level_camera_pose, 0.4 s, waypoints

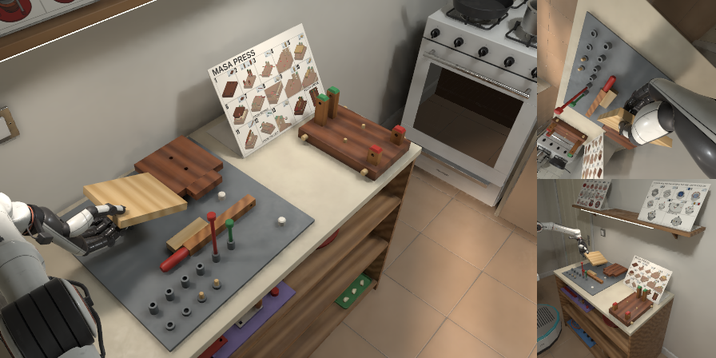R -351 886 770, 69 12 71, -4 99 -12, 19, tips 23 59 173, 30 98 177, 6 100 177, -18 101 172, -38 122 156. Base. Camera 1070, 0 71 71, 100 -1 0
R412721443569512571496599488019t500500500i500500500m500500500r500500500l500500500 B500500500

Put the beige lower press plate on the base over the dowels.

R431696428567515573494599485004t506522489i499489498m500493498r500498500l499504499
